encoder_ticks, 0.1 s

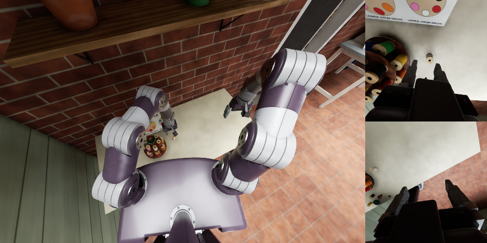R joints 25 14 28 102 0 36 -25, 385 -341 1131, 0 0 -100, 0 -100 0, 94. L joints -23 51 35 79 -3 15 38, 421 41 907, 0 1 -100, 22 -97 -1, 44. Torso joints 883. Base. Camera 10 -9 1743, 51 -5 -86, -10 -100 0
2332,2209,2365,3212,2047,2454,1765,94,1791,2627,2448,2943,2018,2223,2480,44,883,0,0,2048

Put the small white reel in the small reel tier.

2331,2209,2365,3212,2047,2454,1765,94,1769,2676,2447,2907,2039,2209,2482,44,884,0,0,2048
